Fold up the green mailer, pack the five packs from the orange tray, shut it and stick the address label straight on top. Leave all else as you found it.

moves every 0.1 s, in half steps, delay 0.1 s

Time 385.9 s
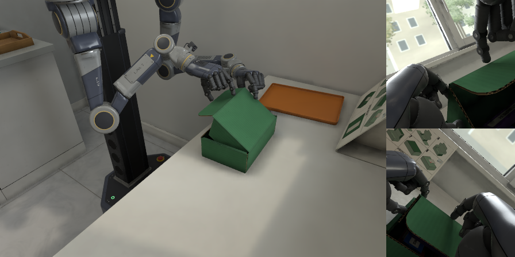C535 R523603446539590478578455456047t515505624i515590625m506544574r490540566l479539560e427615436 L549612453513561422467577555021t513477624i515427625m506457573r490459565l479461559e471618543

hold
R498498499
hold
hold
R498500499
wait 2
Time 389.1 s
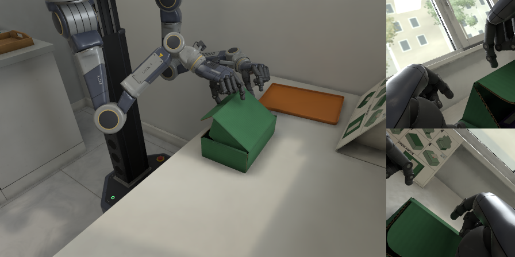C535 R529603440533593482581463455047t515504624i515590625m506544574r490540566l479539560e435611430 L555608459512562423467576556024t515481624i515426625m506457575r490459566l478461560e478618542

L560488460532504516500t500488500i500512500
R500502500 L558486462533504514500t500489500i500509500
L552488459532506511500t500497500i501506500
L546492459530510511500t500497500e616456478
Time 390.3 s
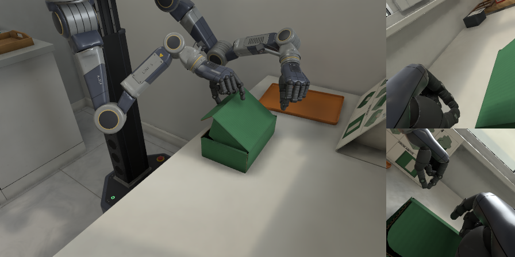C535 R530603440533593482581463455047t515504624i515590625m506544574r490540566l479539560e435611430 L572612434482594470497530595000t515459622i518450623m507457570r490460562l479461556e531595524

L489518465512534497500t500505502i498493502l500500502
L487520464510532496500m500500502l500501503
Rt501500500 L482524466510530496500m500500501l500500502
L477528468510526498500
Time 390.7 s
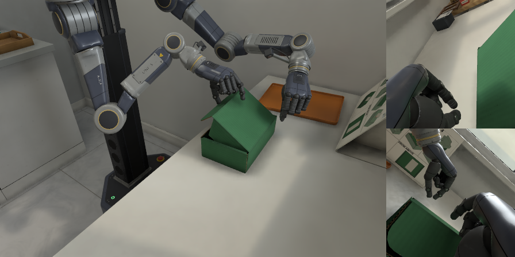C535 R530603440533593482581463455047t515505625i515590625m506544574r490540566l479539560e435611430 L569617427478596484522521595000t515464624i516444625m507457573r490460565l479461558e537583512

L471530472505516498500
Rt502500499 L467532480
L468534484
Rt502500500 L471530487
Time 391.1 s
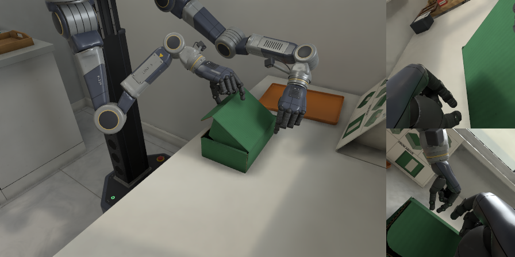C535 R529604440533593482581463455047t516504624i515590625m506544574r490540566l479539560e435611430 L563624421478597489532517593000t515464624i516443625m507457574r490460566l479461560e534582507

L482518492
hold
Rt501500500
hold
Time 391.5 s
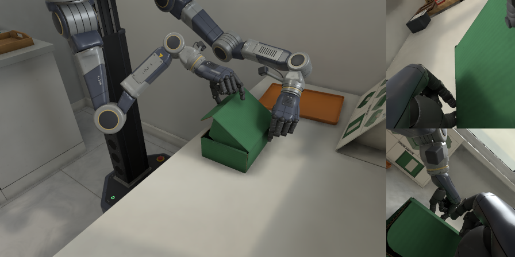C535 R529603440533593482581463455048t517504624i515590625m506544574r490540566l479539560e435611430 L560627420478597489532518593000t515464624i516443625m507457574r490460566l479461560e533584507

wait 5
L493496506
R500500500 L491496507
R503508497 L493498506
R507516494
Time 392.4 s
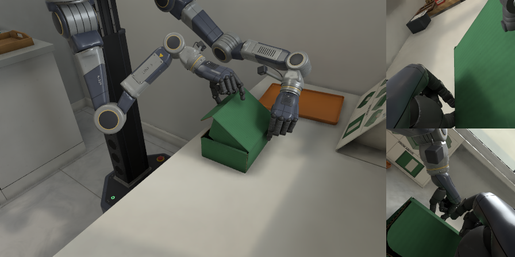C535 R530604440533593482581463455048t517503624i515590625m506544574r490540566l479539560e434611430 L559627420478597489532518593000t514464624i516443625m507457574r490460566l479461560e533585508

R509518493501500503500
R510516491502500505500
R513514490503500508500 Lt502500500
R515514491505500509500 Lt503500501
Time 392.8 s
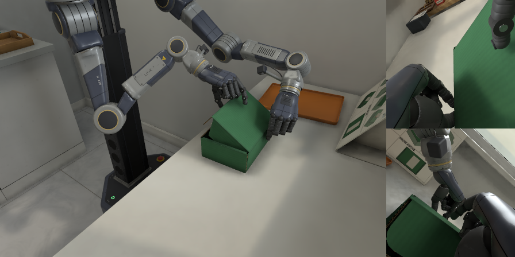C535 R532607438530594484583466455048t518503624i515590625m506544574r490540566l479539560e436611429 L559627421478597489532518593000t514464624i516443625m507457574r490460566l479461560e533585508

R517512490505500509500t500502500
R515512489505500509500t500505501
R509506493504500506500t500506501
Rt500507501
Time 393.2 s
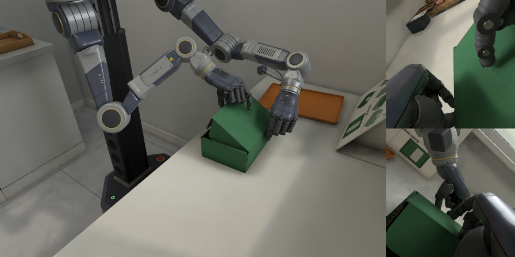C535 R535610436523597488585474454051t518501624i515590625m506544574r490540566l479539560e440608426 L559627421478597489532518593000t514464625i516443625m507457574r490460566l479461560e533585508

Rt500507501 Lt503499500
hold
R499500502500500500500t500507500
R499506502502500505500t500507500
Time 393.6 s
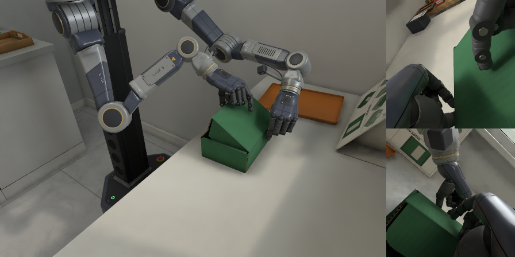C535 R535610436522597488585475454049t518502625i515590625m506544574r490540566l479539560e440608426 L559627421478597489532518593000t514464625i516443625m507457574r490460566l479461560e533585508

R501516503505500509500t499507500 Lt504500499
R501522503504500506500t499507500e502496494
R499524502503500503500
R497522503t500508500m499500502
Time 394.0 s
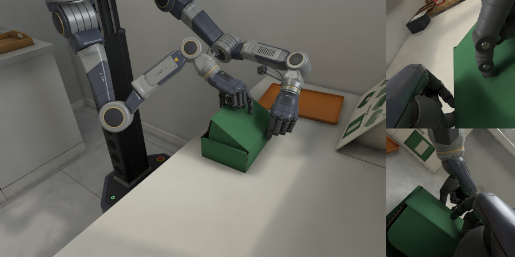C535 R535613437517598491586480453049t516503624i515590625m506544573r490540566l479539560e441607425 L559627421478597489532518593000t515463624i516443625m507457574r490460566l479461560e533585508

R493522506500500500500i499498501
hold
R497510501i500495501 Lt503501501
Rm501500499
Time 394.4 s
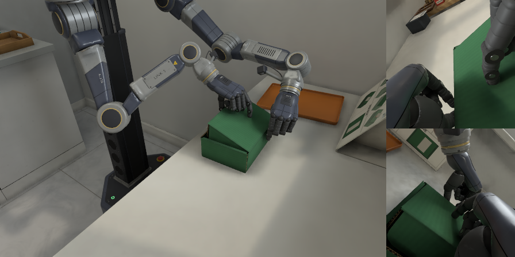C535 R535616437518598491586479453049t516504624i514592625m505544575r490540566l479539560e439609427 L559627421478597489532518593000t515463624i516443625m507457574r490460566l479461560e533585508

Rt501507501i501494501
R497506501i501494501
R490502502i501493501
R481498503499500502500t500506501i501495501
R477496503t499508500i501490501m500500499r500501499l500500499
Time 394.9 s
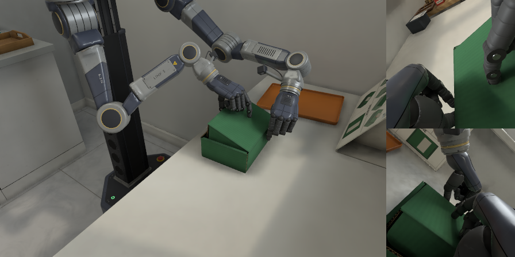C535 R534616437518598490586479453048t517505625i515592625m507544574r490540566l479539560e438609427 L559627421478597489532518593000t516464624i516443625m507457574r490460566l479461560e533585508

R476494505t498506500m500500497r500501498l500500498
R483500504506500511500r500500497l501500497
R490512502512500523500r500500497 Lt499500500
R495518502514500528500t499504500i500493500m500500499 Lt498500500
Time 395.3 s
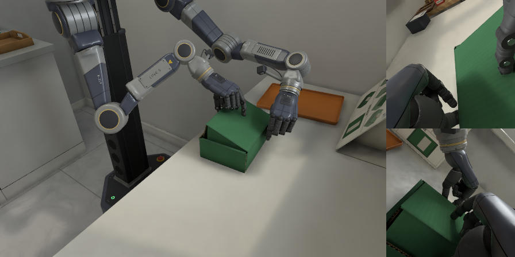C535 R530615438514599492587484453042t516509625i515589626m507544571r490540564l479539558e439609427 L559627421478597489532518593000t518464625i516443625m507457574r490460566l479461560e533585508

R497520503516500529500t500504500i500493500m500500499l500501499 Lt497500500
R499518502515500530500t500504500i500491500m500500497r500501498l500501498 L497498501
R499514502516500529500t500505500i500490500m500500497r500500497
R499508502510500517500t500492499i500504499m500500504r500499503l500500502
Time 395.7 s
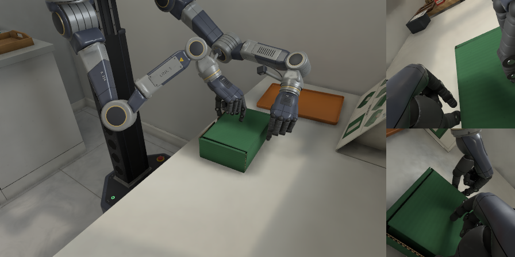C535 R530618438493600503588507452036t515513625i515584626m507544569r490541562l479540556e447604424 L559627421478597489532518593000t515464625i516443625m507457574r490460566l479461560e533585508

Ri500507499r500499505
Ri500508500r500500505
Rt500496500i501508500l500500502
hold
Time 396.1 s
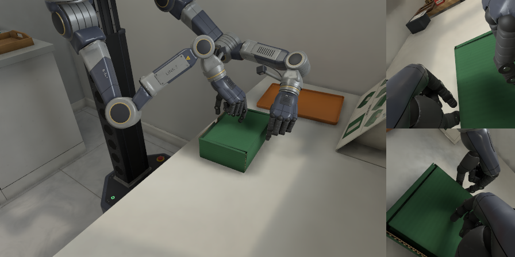C535 R529618438490599506587512453044t515505624i514586625m507544574r490540566l478540558e448603424 L559627421478597489532518593000t515464625i516443625m507457574r490460566l479461560e533585508

Ri501508500
R500494500l501499501 L508482506
R497464501i501509500 L523442516500496500500
R494436498500500500500i500503500e528472479 L529414534499492497500
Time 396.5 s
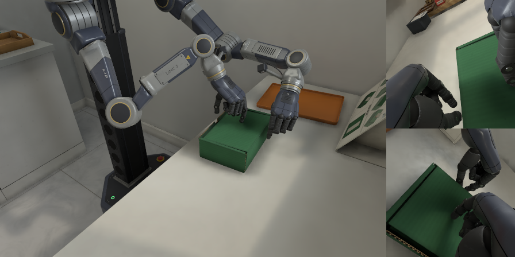C535 R529615438488599506587513453049t515504624i515594625m507544574r490540566l479539560e450602423 L562621422478597489530518594000t515464625i516443625m507457574r490460566l479461560e534584509

R488428493496500494500i500497500 L516414555498492495500e517510551
R480440485492502488500i500495500 L498426571497492492500
R474452478488504482500 L485434581496490490500
R472466473487504479500 L479440585495490487500
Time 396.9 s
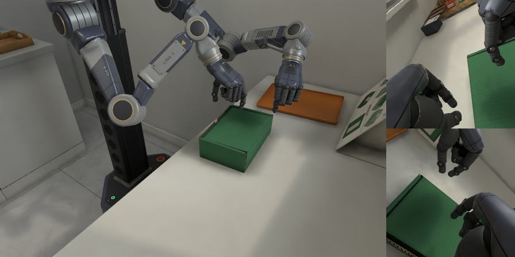C535 R527603436495600502587505451048t515504624i516591625m507544574r490540566l479539560e452599420 L564606434484598485525518595000t515464625i516443625m507457574r490460566l479461560e536587518

R472478469487504479500 L477444586494490489500
R472488469487506479500 L478448586495486491500
R472490469485506478500 L483454591497482492500
R471488470485504478500 L490464596498476495500
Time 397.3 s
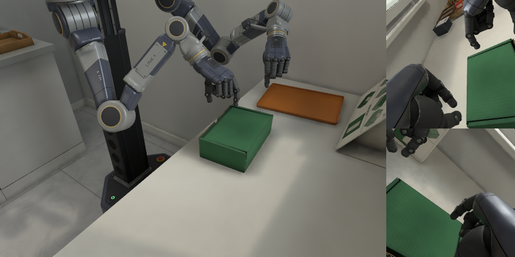C535 R521599428513599491584484448047t515504624i516590625m507544574r490540566l479539560e441605420 L560593455496598479516521597000t515464625i516443625m507457574r490460566l479461560e531598534

R471490472485504478500 L494474600496470498500
R471492470486504477500 L497480603498468499500
R471490470486504477500 L501482605498466499500
R469490470485506478500e431530555 L502482603497466501500
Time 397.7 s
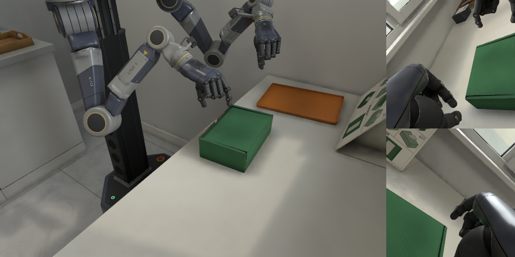C535 R516596421529593480578465449047t515504624i516590625m507544574r490540566l479539560e426612428 L560588477503597477492524597000t515464625i516443625m507457574r490460566l479461560e523605544

R471492470485506478500e432528573 L502480603497466501500
R474492469486504477500 L503478606497466501500
R473492471486504477500 L501480605499464502500
R478492475488504482500 L499484584500472500500e485502535
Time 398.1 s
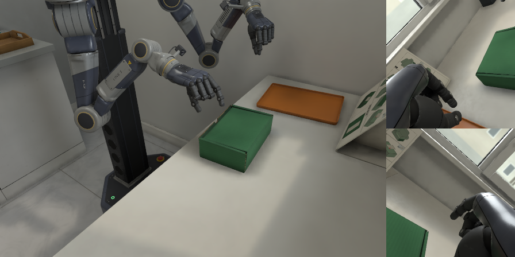C535 R511594414543585469569447451047t515504624i516590625m507544574r490540566l479539560e413618450 L560584500509597476467526591000t515464625i516443625m507457574r490460566l479461560e516608551

R488494486493504491500 L499492543500486500500e493500525
L502498512
hold
R498500499
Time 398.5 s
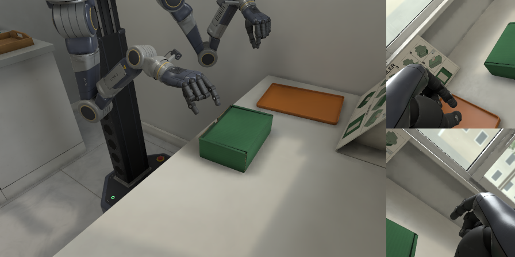C535 R509593412546582466566443451047t515504624i516590625m507544574r490540566l479539560e412618459 L561583505510597476461526588000t515464625i516443625m507457574r490460566l479461560e515608554

hold
hold
R497498503
R497498503
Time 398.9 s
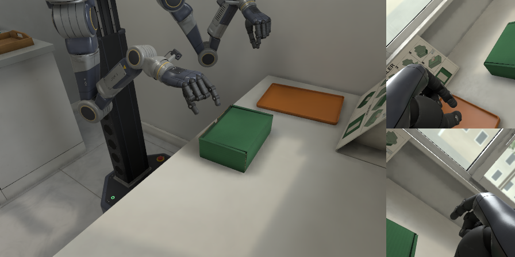C535 R509593412546582466566443451047t515504624i516590625m507544574r490540566l479539560e412618459 L561583505510597476461526589000t515464625i516443625m507457574r490460566l479461560e516608554

hold
hold
hold
B501495500
B502485500
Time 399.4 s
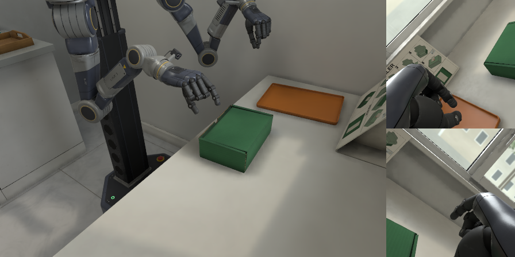C535 R509593412546582466566443451047t515504624i516590625m507544574r490540566l479539560e412618459 L561583505510597476462526589000t515464625i516443625m507457574r490460566l479461560e516608554

B503473500
B504463501
B506453501
B507445501
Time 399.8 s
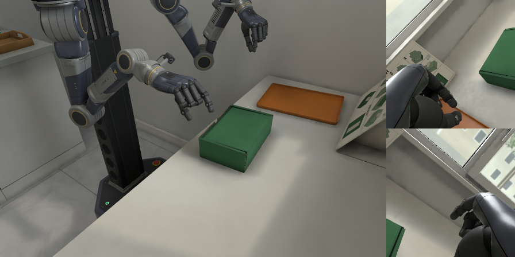C535 R502593398546582466566443451047t515504624i516590625m507544574r490540566l479539560e405618445 L553583491510597476461526589000t515464625i516443625m507457574r490460566l479461560e508608540

B507440500
B507437500
B508435501
B508436501
